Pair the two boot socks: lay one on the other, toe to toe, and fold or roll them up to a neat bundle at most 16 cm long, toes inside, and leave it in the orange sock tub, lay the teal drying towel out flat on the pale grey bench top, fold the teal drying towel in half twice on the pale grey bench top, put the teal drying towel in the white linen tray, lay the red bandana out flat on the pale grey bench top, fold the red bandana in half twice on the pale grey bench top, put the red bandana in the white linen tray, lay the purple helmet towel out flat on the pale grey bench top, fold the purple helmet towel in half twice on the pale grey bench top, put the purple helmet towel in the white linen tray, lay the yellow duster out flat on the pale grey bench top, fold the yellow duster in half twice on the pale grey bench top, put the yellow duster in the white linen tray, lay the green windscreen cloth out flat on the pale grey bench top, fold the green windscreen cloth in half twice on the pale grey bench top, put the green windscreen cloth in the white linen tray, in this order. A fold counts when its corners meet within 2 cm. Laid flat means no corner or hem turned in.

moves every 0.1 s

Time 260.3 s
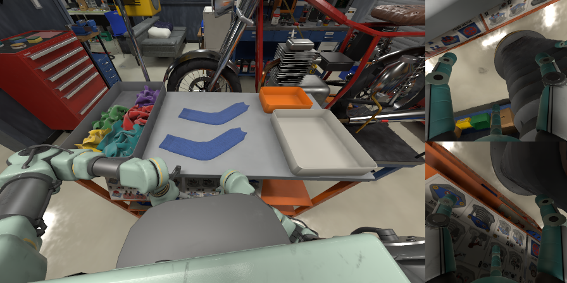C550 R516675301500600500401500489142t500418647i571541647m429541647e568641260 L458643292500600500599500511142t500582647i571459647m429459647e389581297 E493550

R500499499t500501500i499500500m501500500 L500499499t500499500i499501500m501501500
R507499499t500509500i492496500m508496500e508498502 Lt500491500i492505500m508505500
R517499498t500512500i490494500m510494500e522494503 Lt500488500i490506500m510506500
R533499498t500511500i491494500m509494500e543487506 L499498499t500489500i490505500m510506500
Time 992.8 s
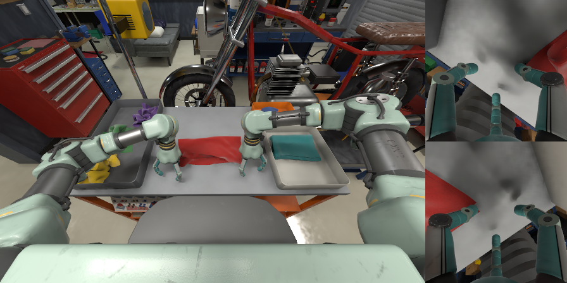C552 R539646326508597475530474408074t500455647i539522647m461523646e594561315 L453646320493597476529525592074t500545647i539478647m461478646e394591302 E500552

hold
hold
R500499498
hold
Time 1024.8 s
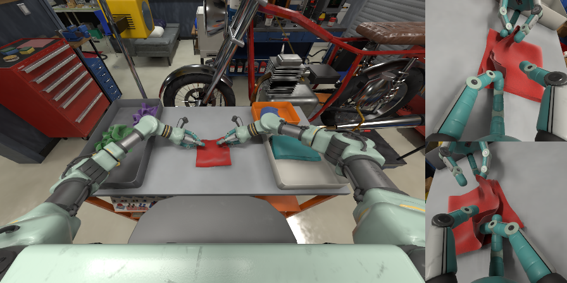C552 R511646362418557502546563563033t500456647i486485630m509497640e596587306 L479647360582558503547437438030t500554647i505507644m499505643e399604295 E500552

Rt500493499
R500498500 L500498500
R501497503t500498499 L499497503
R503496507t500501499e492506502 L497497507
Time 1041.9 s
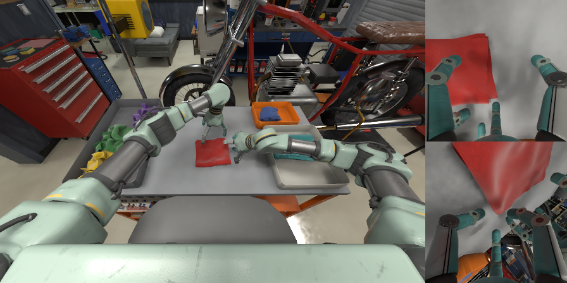C552 R522643357461574554457433561046t500469646i527516646m474516646e608588297 L495642373485599500450492586133t500575647i564463647m436463647e455579321 E500552

hold
hold
L498498497
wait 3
R496499501t500504500i497498500m503498500 L496500498
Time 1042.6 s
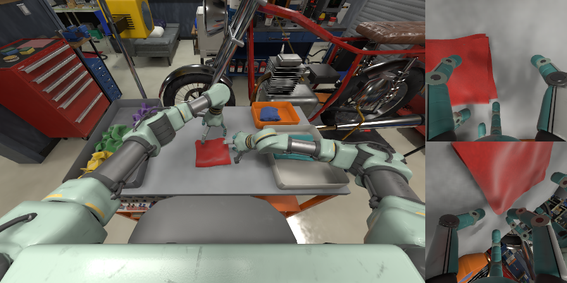C552 R522643357461574554457433561046t500469646i527516646m474516646e608588297 L495641373485599500450492586133t500575647i564463647m436463647e455580321 E500552

R493500504t500511500i490494500m510494500 L494501498
R490500506t500511500 L492503498
R489501507t500512500i490494500m510494500 L491504499
R489501507t500504500i497498500m503498500 L491504499
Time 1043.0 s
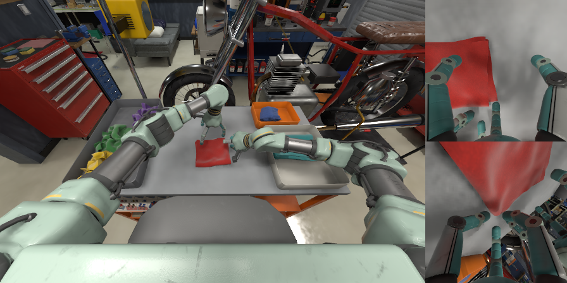C552 R520643359461575554457433561024t500480646i517510647m483510647e605588298 L493643373485599500450492586133t500575647i564463647m436463647e453581321 E500552

R490501507t500505498i493496497m507496497 L492503499
R493500505t500503500i497498500m503498500 L495502499
Rt500504500i496498500m503498500
Ri498499501m502499501
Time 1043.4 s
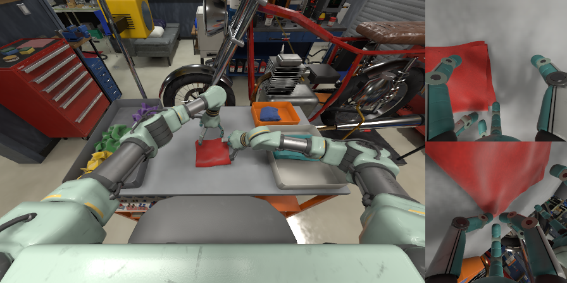C552 R518644361461575554457433561014t500485646i513508646m487507646e603589300 L492644373485599500450492586133t500575647i564463647m436463647e452581321 E500552

Rt500502499i496498498m504498498
Rt500508496i489493494m512493494
Rt500502500i497498499m503498499
R498500499t500506497i493495496m507496496
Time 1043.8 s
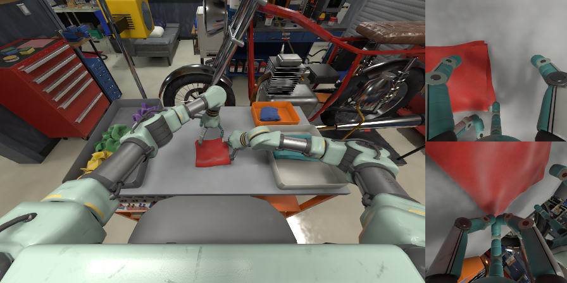C552 R517644361461574554457433561000t500491644i507504644m493504644e603589300 L492644373485599500450492586133t500575647i564463647m436463647e452581321 E500552

R498503499t500510495i487493492m512493492 L499501498
R498506500t500497502i504503503m496502503 L499503498
R499509500 L499504497
R499509501 L499504498
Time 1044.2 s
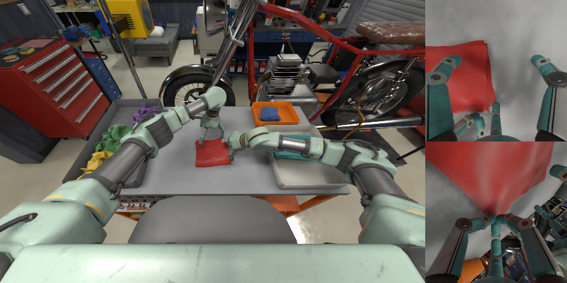C552 R517645361461574554457433561002t500490645i507504645m493504645e602590300 L492645373485599500450492586133t500575647i564463647m436463647e453582321 E500552

R499510501m498502501 L498504498
R498507501 L498504498
R498504500
hold
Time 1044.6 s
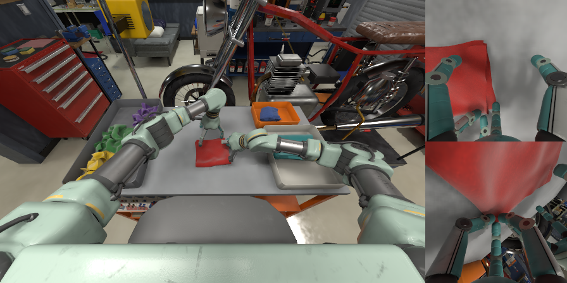C552 R517649362461574554457433561008t500489646i511506647m490506647e601591300 L492647373485599500450492586133t500575647i564463647m436463647e453583320 E500552

hold
Rt500497501
Rt500497502
Rt500496502
R499500500
R498500502t500495502
R497500505
